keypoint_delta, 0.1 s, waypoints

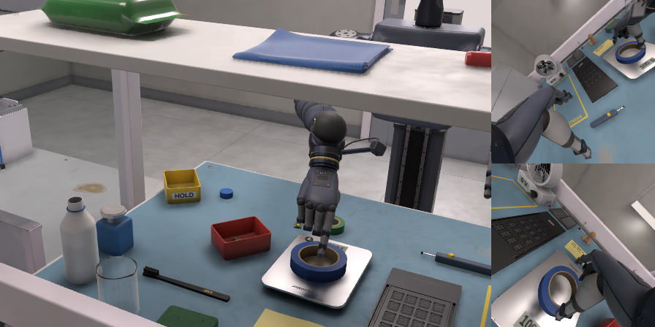R 168 571 961, -1 100 -7, -21 -7 -97, 70, tips 15 -11 123, 15 105 124, 6 44 74, -10 40 69, -22 39 61. L 502 463 1007, 0 100 0, 46 0 89, 96, tips 15 12 123, 21 -106 124, 4 -106 125, -13 -107 122, -28 -104 102. Camera 656, 1 40 92, 100 -3 0

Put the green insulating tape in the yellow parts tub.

R499492509498498489503500512t499508501i500490502m500500500r499500498l501500499 L500501500
